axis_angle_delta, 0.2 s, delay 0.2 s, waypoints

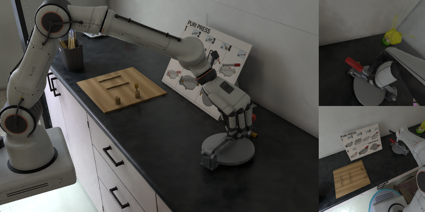R 697 -279 79, 8 4 -100, 51 -86 1, 11, tips 21 47 177, 29 81 178, 6 79 177, -18 77 172, -40 77 155. Base. Camera 107 -1233 798, 29 82 -49, 93 -36 -6

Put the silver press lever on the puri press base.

position: 0.0 0.0 0.0; rotation: -0.53 0.84 0.08 0.7; gripper: 0.0; thumb: -0.1 1.5 -0.5; index: 0.0 -0.6 -0.3; middle: 0.0 -0.5 -0.2; ring: 0.1 -0.2 -0.1; little: 0.0 0.1 0.0
base: 0.0 0.0 0.0
